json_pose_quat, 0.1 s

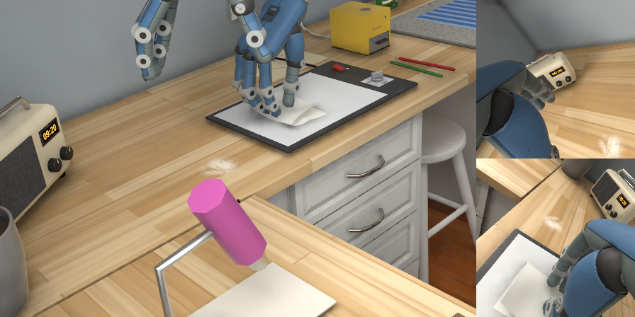R 698 -267 802, -2 -2 -100, 71 71 -3, 23, tips 26 50 198, 37 99 200, 7 99 200, -22 100 194. L 793 -1 1012, 0 0 -100, -100 0 0, 154, tips 27 17 196, 37 -167 198, 7 -168 200, -22 -169 194. Camera 619 1021 1368, 13 -87 -47, -99 -8 -11
{"right": {"position": [0.698, -0.267, 0.802], "rotation": [0.004, -0.382, -0.924, 0.013], "gripper": 0.023, "thumb": [0.026, 0.050, 0.198], "index": [0.037, 0.099, 0.200], "middle": [0.007, 0.099, 0.200], "ring": [-0.022, 0.100, 0.194]}, "left": {"position": [0.793, -0.001, 1.012], "rotation": [0.001, 0.707, -0.707, -0.001], "gripper": 0.154, "thumb": [0.027, 0.017, 0.196], "index": [0.037, -0.167, 0.198], "middle": [0.007, -0.168, 0.200], "ring": [-0.022, -0.169, 0.194]}}

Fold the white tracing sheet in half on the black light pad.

{"right": {"position": [0.699, -0.267, 0.795], "rotation": [0.011, -0.382, -0.923, 0.034], "index": [0.037, 0.099, 0.199], "middle": [0.007, 0.100, 0.199]}, "left": {"rotation": [0.001, 0.707, -0.707, 0.000]}}
